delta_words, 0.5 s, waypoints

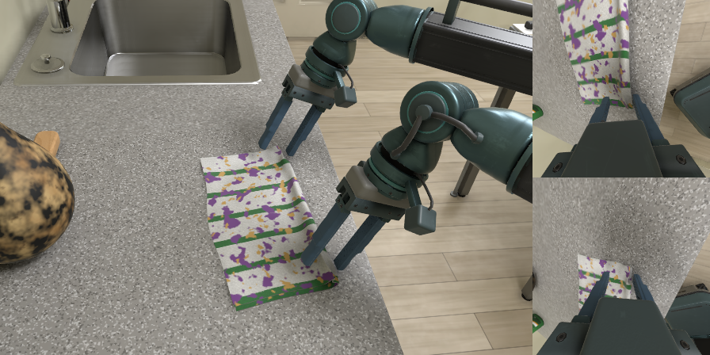R 52 484 650, -38 92 -9, 89 39 23, 44. L 111 483 406, -38 92 -9, 89 39 22, 42. Camera 515, 4 65 76, 100 -6 0

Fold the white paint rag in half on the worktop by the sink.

R up 22 L up 23 open 1
